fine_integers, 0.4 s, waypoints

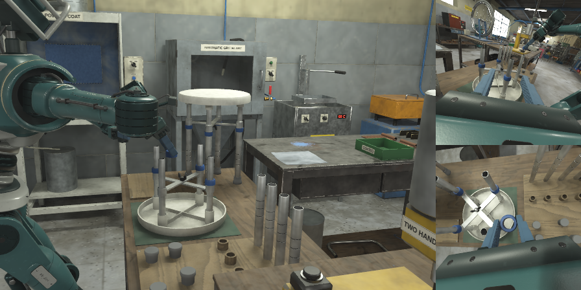R 394 -259 292, 52 -10 -85, -18 -98 0, 34. L 458 143 250, 12 -99 0, -99 -12 0, 56. Base. Camera -176 -1268 607, 58 78 -25, 81 -59 2
39450,-25887,29164,29585,-2743,8436,3438,45829,14318,25008,12956,-11523,13003,5561,0,0,0

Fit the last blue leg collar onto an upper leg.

39865,-18943,28485,30130,-505,8628,0,45836,14290,25000,12954,-11519,13001,5561,-6,-1,0
